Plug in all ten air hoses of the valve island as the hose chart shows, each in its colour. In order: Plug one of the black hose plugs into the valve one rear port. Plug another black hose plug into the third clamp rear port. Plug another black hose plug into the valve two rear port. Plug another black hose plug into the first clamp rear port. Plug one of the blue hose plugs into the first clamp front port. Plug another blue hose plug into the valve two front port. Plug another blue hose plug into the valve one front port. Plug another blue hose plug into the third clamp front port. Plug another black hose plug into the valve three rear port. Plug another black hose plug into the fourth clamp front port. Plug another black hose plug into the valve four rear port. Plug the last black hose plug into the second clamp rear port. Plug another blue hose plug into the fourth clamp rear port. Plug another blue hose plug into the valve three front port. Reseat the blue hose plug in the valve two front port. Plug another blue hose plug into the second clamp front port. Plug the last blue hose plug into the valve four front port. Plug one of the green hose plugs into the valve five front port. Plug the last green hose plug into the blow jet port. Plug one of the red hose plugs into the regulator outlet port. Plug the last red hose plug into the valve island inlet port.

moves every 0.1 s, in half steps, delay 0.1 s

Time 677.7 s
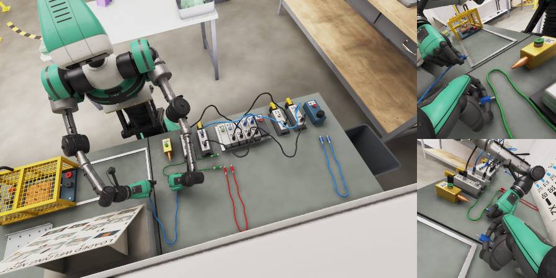C562 R400733314494597525597500524002t518534606i518558608m507544563r490543556l478541551e323692352 L435746326497596527599500513003t518466606i519442607m506455563r490457556l478458551e442687391

L500496500i500503499
Lt501497498
Li500503499
Lr500500501l500501501
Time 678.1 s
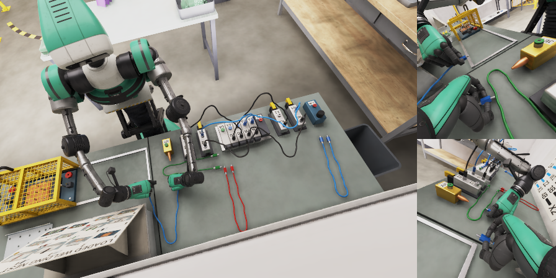C562 R400733314494597525597500524002t518534606i518558608m507544563r490543556l478541551e323692352 L435746326497596526599500513004t518466606i518441608m506455563r490457556l478458551e442687391

Lt500498498m500500501
hold
Ll501500501
Lt500496498i501505498r500500501
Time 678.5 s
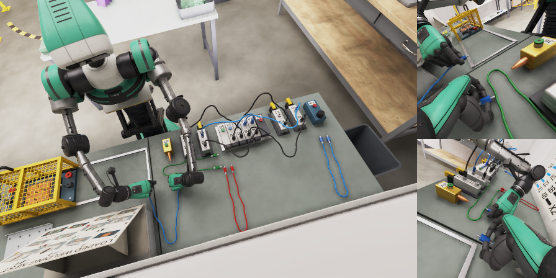C562 R400733314494597525597500524002t518534606i518558608m507544563r490543556l478541551e323692352 L435746326497596526599500513004t519466606i518441608m506455564r490457557l478459552e442687391

Lt500494497i501507497
Lr500500499l500500499
Lt500492497i501508497m500500499
hold
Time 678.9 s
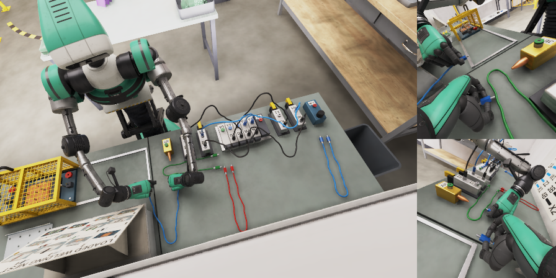C562 R400733314494597525597500524002t518534606i518558608m507544563r490543556l478541551e323692352 L435746326497596526599500513003t518466606i518442608m506455564r490457557l478459551e442687391

hold
hold
hold
R499492506 L499488503
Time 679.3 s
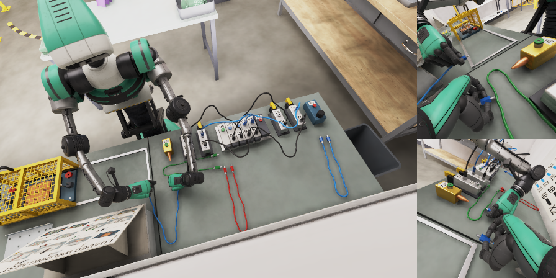C562 R400733314494597525597500524002t518534606i518558608m507544563r490543556l478541551e323692352 L435746326497596526599500513003t518466606i518442608m506455563r490457556l478459551e442687391

R498482511 L499474503
R494474519 L499458506498498501500e536500524
R493468525497500499500 L495448511496496501500
R489468530494498499500 L495446521496494501500t502491495i502508496
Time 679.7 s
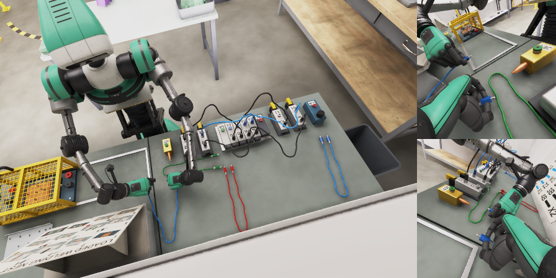C562 R400728317494597524597500524002t518534606i518558608m507544563r490543556l478541551e319694352 L435739327497597525599500514003t517466606i518442608m506455563r490457556l478459551e448688395

R489468530492494498500 L493448529496492501500t502489494i502510495
R488474528492494498500 L493458532496492501500t502487493i502511494
R489478522493496497500 L492468530496494501500t502486492i502512493
R493486517496498498500 L494478523497496502500t502485491i503514492
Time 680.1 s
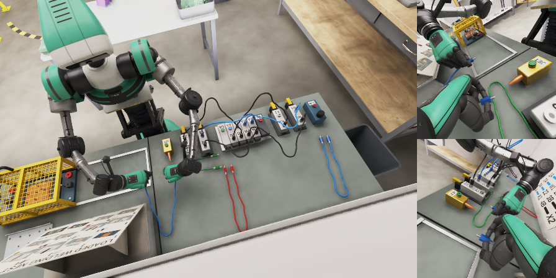C562 R397723322495598518596500527002t518534606i518558608m507544563r490543556l478541551e313697352 L433730332496598521598500519002t518466606i518442608m506455563r490457556l478459551e457691405

R494490512497498499500 L495486518498498501500t501489494i502510495m500500499r499499499l500499500
L498492508500498500500t501493497i501507497
hold
hold
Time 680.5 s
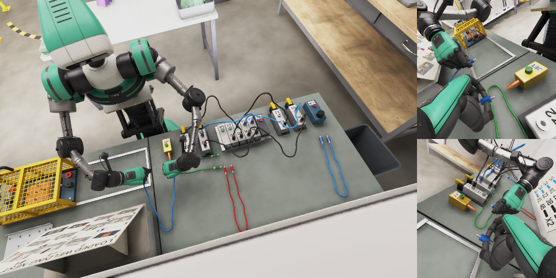C562 R397722324495598517596500528002t518534606i518558608m507544563r490543556l478541551e312697352 L433728334496598521598500520003t518466606i518442608m506455562r490457556l478458551e460691408

hold
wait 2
L498498501
R500488500499500498500e501488504 L500490500e491498501
R500470500e507476510 L500472500e483488500
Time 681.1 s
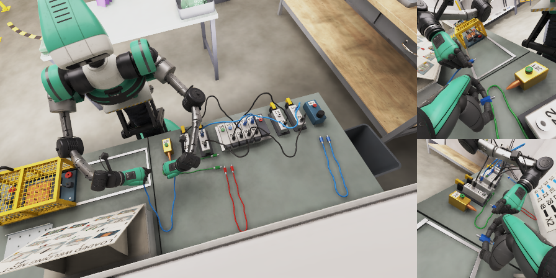C562 R397721324495598517596500528002t518534606i518558608m507544563r490543556l478541551e312697352 L433728334495598521598500520003t518466606i518442608m507455562r490457556l478458551e459691407

R499452503e510460515 L500454500497500499500e476474500
R499444503e514452517 L499444503e474464498
R499442503498500501500e513448515 L498442501e476456497
R500452500e512450514 L498452501e479456498
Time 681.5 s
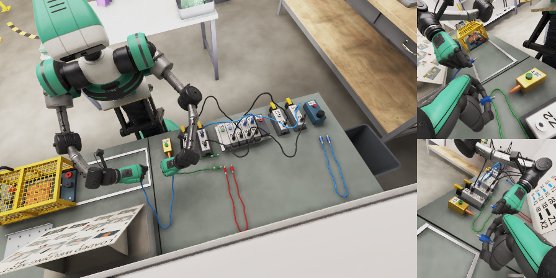C562 R397710324495599516596500528002t518534606i518558608m507544563r490543556l478541551e314688355 L433717334495598520598501520003t518466606i518442608m506455562r490457556l478458551e454685407

R500460500e509454513 L500460500e482456498
R499458498e509454513 L500460500e482456498
R500456500e509452513 L500458500e481454496
R501458502e509452513 L498458501e481454496
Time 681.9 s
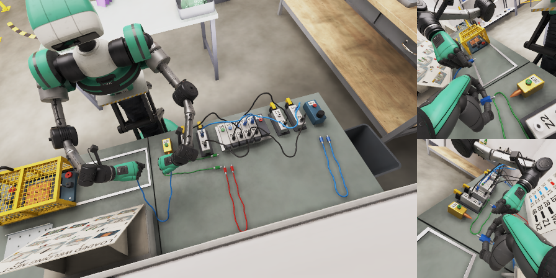C562 R397702324495599516596500528002t518534606i518558608m507544563r490543556l478541551e316678358 L433708334495598520598501520003t518466606i518442608m506455562r490457556l478458551e451676407

R501460502e512452514 L498458501e479454498
R500468500e510456515 L500466500e478456496
R500482500e509470513 L500482500502500499500e479470495
hold
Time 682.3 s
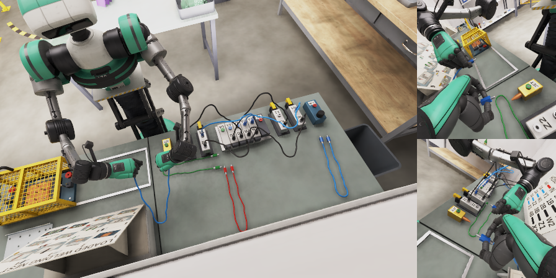C562 R397695324495599516596500528002t518534606i518558608m507544563r490543556l478541551e318669361 L432702334495598520598501520003t518466606i518442608m506455562r490457556l478458551e446667406

hold
hold
hold
hold
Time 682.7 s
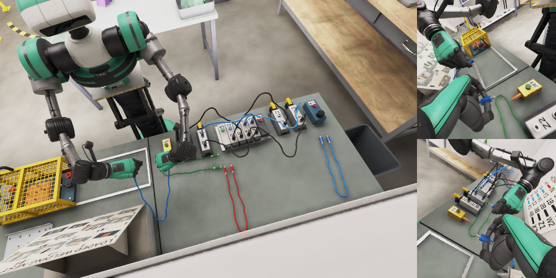C562 R397696324495599516596500528002t518534606i518558608m507544563r490543556l478541551e318670361 L433702334496598521598500520003t518466606i518442608m507455562r490457556l478458551e446667406

hold
hold
hold
R500498500502500499500 L500500500
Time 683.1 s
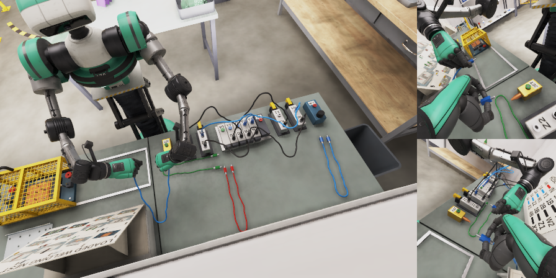C562 R397695324495599516596500528002t518534606i518558608m507544563r490543556l478541551e318670361 L432702334496598521598500520003t518466606i518442608m507455562r490457556l478458551e446667406

hold
hold
hold
hold
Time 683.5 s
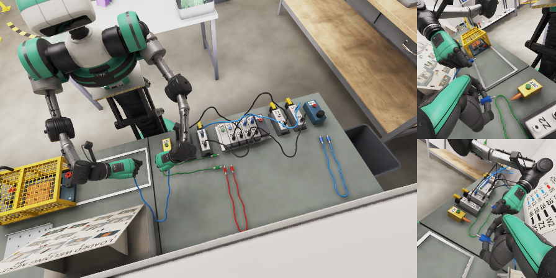C562 R397695324495598517596500528002t518534606i518558608m507544563r490543556l478541551e318670361 L433702334496598520598500520003t518466606i518442608m507455562r490457556l478458551e446667406

hold
hold
hold
Rt500513494i504483487
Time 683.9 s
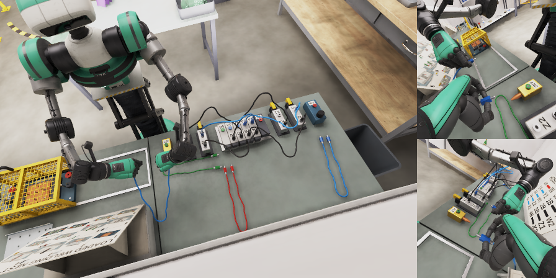C562 R397695324495598517596500528002t518534606i518558608m507544563r490543556l478541551e318670361 L433702334496598520598500520003t518466606i518442608m506455562r490457556l478458551e446667406

hold
hold
hold
hold
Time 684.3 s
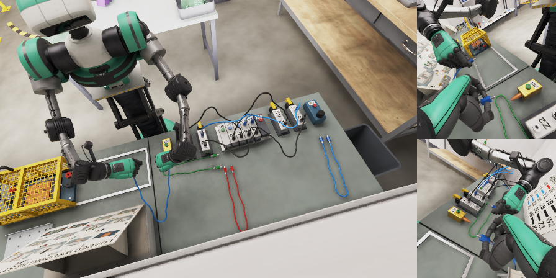C562 R397695324495598517596500528002t518534606i519557608m507544563r490543556l478541551e318670361 L433702334496598520598500520003t518466606i518442608m507455562r490457556l478458551e446667406

hold
hold
Lt500492496
hold
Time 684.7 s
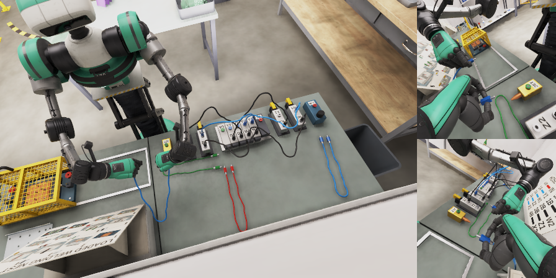C562 R397695324495598517596500528002t518534606i519557608m507544563r490543556l478541551e318670361 L433702334496598520598500520003t518466606i518442608m506455562r490457556l478458551e446667406

hold
hold
hold
hold
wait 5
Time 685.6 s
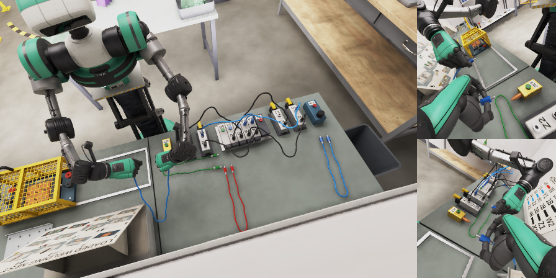C562 R397695324495598517596500528002t518534606i519557608m507544563r490543556l478541551e318670361 L433702334496598520598500520003t518466606i518442608m507455562r490457556l478458551e446667406

hold
hold
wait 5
R500498500498500501500 L500496500
R499490503494506499500 L501488502498498497500
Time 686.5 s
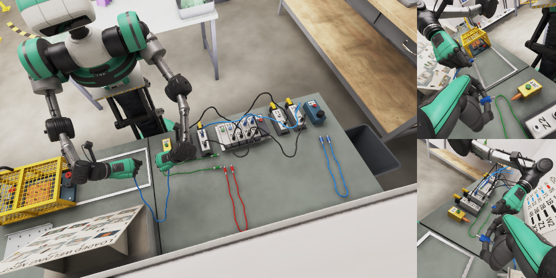C562 R397695324495599516596500528002t517534606i519557608m507544563r490543556l478541551e318669361 L433702334496598520598500520003t518466606i518442608m507455562r490457556l478458551e446667406

R496482505489512498500e468508496 L499478503492494491500
R494472509483520497500 L500466507487488485500
R494466512481526496500 L498458508484486480500
R495464513479530495500 L498452508485486479500
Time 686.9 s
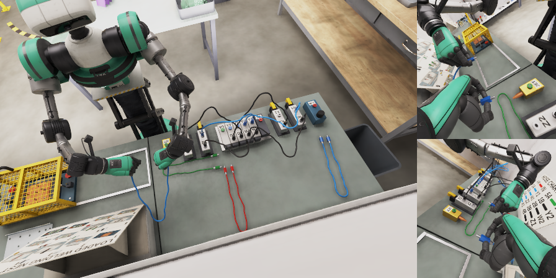C562 R396690324498600507599501516002t517534606i519557608m507544563r490543556l478541551e311672361 L433696335504599513596493527003t518466606i518442608m507455562r490457556l478458551e450670410

R494464512479530495500 L500454507485486479500t501491496i502508496
R494466509478530496500 L502456506484484480500t501492496i502507496
R494468509478530496500 L502458506482484478500i501507496
R495468511478530496500 L499458506484486477500
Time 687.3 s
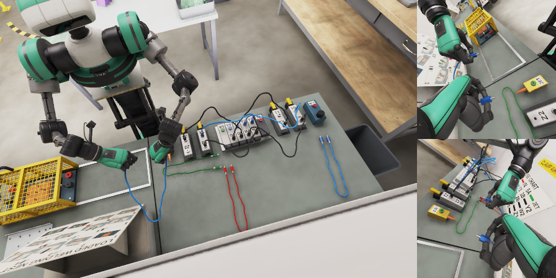C562 R395684326501600493600499497002t517534606i519557608m507544563r490543556l478541551e306675362 L433688336516599504592483537003t517466606i519442608m506455562r490457556l478458551e453670414

R494470509478528496500 L498458504484486477500
R494474509475522495500 L498460504484486477500
R494476509471516496500 L498464504482486478500
R494476509467508494500 L498466504480490482500
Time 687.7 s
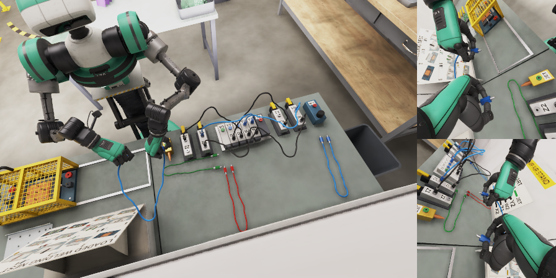C562 R394679327502597476598493480002t517534606i519557608m507544563r490543556l478541551e302677363 L434680336532595496584474548003t517466606i518442608m506455562r490457556l478458551e456669416

R493476507464504493500 L499468506475496485500
R493478507464502493500 L499468506473500485500
R492478506462502495500 L499468506471500486500
R492480506464502493500 L501470504471500486500
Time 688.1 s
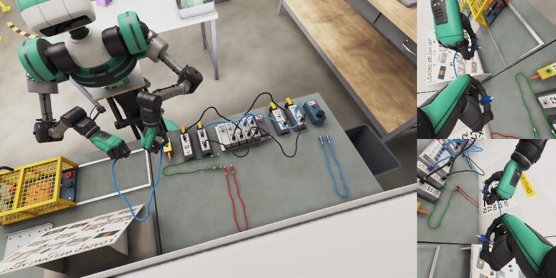C562 R393673328506587450596482480002t517534606i519557608m507544563r490543556l478541551e295679364 L434673336544587478579474556003t517466606i518442608m506455562r490457556l478458551e459669421

R491480504464502493500 L501472504472502488500
R491482504464502493500 L499472503474502487500
R490482502462502495500 L499474503473500485500
R490484502462502495500 L499474503471500486500
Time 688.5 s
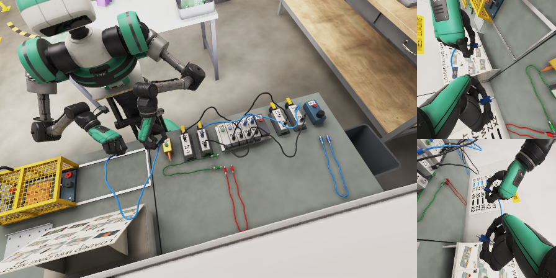C562 R391669327508571430595473484002t517534606i519557608m507544563r490543556l478541551e290680366 L434667336552577462577478560003t517466606i518442608m507455562r490457556l478458551e462670426

R488484504464502493500t501514493i504484488 L499476503471500486500
R487486502464504493500e469508514 L499476503471502486500
R486488500464504493500 L499476503471502486500
R487490499461502493500 L501476502471500486500
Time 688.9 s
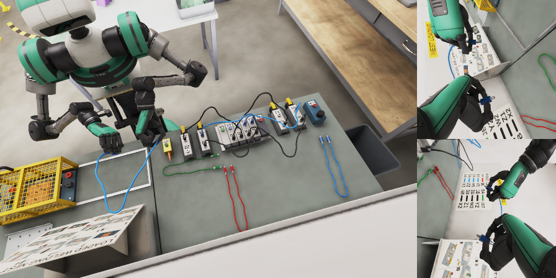C562 R388665327510551414593466490002t517534606i518557608m507544563r490543556l478541551e284682369 L435661336558562448576483563003t517466606i518442608m507455562r490457556l478458551e464671432

R486492500462502495500 L501478502472500488500
R484492499462502495500 L501478502472500488500
R483494497464502493500 L501478502471500486500
R482496498468496496500 L500478500473500485500
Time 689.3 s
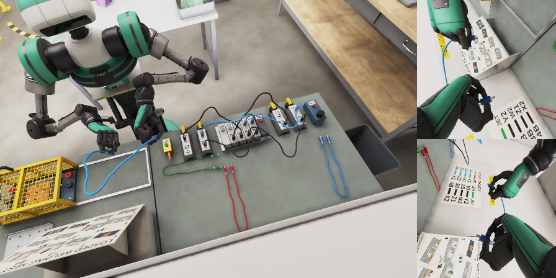C562 R385663327510527404592460499002t517534606i518557608m507544563r490543556l478541551e278685374 L435656336563545437574489566003t517466606i518442608m506455562r490457556l478458551e465673438

R476496497471488501500 L500478500473502485500
R471496493477478509500 L500476500471502486500
R465496488482472513500 L500476500471502486500
R458496485485470513500 L498476501476510490500
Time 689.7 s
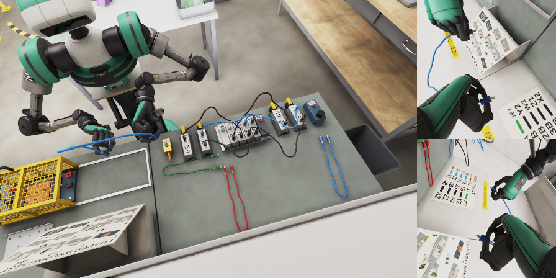C562 R380661325522511403592465517002t517534606i518557608m507545563r490543556l478541551e265680377 L435651335566526429574495567003t517466606i518442608m506455562r490457556l478458551e466674443

R451496485485470513500 L497476499483520493500
R447496483486470515500 L495474496487528495500
R443494481486468515500 L491472494488528496500
R438496477486468515500 L486474490488528496500
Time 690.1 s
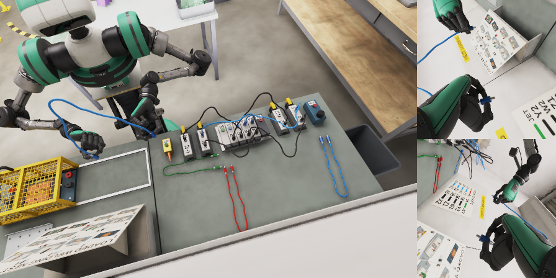C562 R371660322542504409589477540002t517534606i518557608m507545563r490543556l478541551e249666382 L434645334554515417584498555003t517466606i518442608m506455562r490457556l478458551e470670450

R435498477486468515500 L482476488488530496500i501507497
R433500474486470515500 L480474485488530496500
R432498472486470515500 L480472485486528497500t502491495i502508496
R436498474487474514500 L481476486488526496500t502489494i502510494m500500501
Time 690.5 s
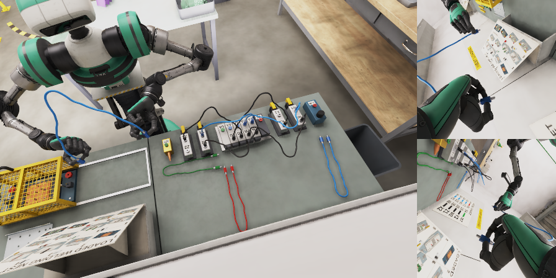C562 R358660318560501420580491560002t517534606i518557608m507545563r490543556l478541551e241662389 L429640331537506407593500537002t517466606i518442608m506455562r490457556l478458551e473665452

R444498478488478511500 L483482490491522497500t502487493i502512493
R460498484490484507500 L487486492493516497500t502486493i502513492
R472498488493488505500 L492490496494512499500t502490495i502509495m500500499
L496494498t501493497i501507497
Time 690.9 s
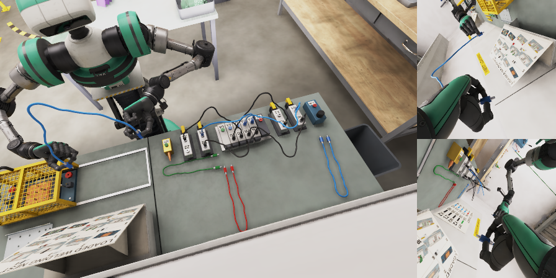C562 R350660315570500429571500570002t517534606i518557608m507545563r490543556l478541551e240659390 L426637329526500403597499526002t517465605i520442608m506455563r490457556l478458551e475660452

hold
R500500500 Lt502493497
Lm500500501
hold
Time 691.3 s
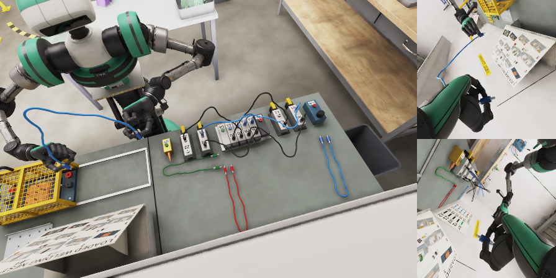C562 R349660315570500429571500570002t517534606i518557608m507545563r490543556l478541551e240659390 L426636329525500403597500525002t518466606i518442608m507455562r490457556l478458551e475660452

hold
hold
hold
hold
